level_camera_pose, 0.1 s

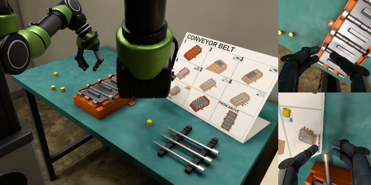R 105 472 845, 28 91 29, -62 41 -67, 27, tips 0 -22 146, 12 21 146, -12 21 146. L -203 383 883, -7 99 14, 96 10 -26, 21, tips 0 20 145, 12 -19 146, -12 -19 146. Base. Camera 1379, 0 50 87, 100 0 0
R526618461528591529438541433027t500500500i500500500m500500500 L449596471493599514596510474021t500500500i500500500m500500500 B500500500

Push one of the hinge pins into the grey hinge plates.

R530617460528591529439540432020t500506498i500496499m500496499 Lt500499500m500501500
